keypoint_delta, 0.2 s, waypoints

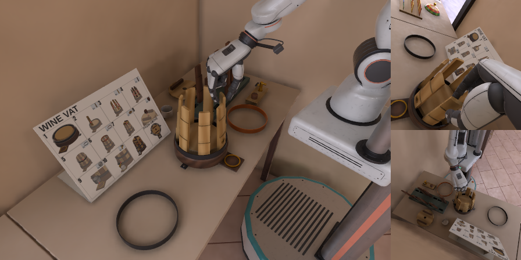R 95 540 752, -1 100 -1, -95 -1 -31, 11, tips 21 44 176, 22 89 178, 10 62 94, -14 58 83, -31 58 75. Camera 1533, 0 68 73, 100 0 0

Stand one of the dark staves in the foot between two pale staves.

R500500499504499501496499499t500498500i500503500m499500506r500499507l501499506
